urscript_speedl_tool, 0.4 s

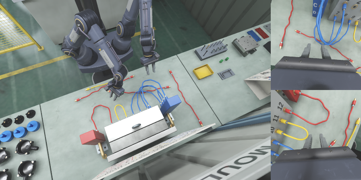R -148 903 318, -30 89 -34, -75 0 66, 26. L 117 834 485, 19 86 -47, -88 -7 -47, 36. Base. Camera 1019, 1 92 38, 100 -1 0

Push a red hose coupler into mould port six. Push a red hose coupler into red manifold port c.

speedl(in_tool([-0.057, 0.078, 0.011, -0.34, 0.04, 0.62]), a=5) # right
rq_move(194) # right
speedl(in_tool([0.016, -0.151, 0.084, 0.29, 0.03, -0.56]), a=5) # left
rq_move(171) # left
set_base([0.000, 0.000, 0.000])
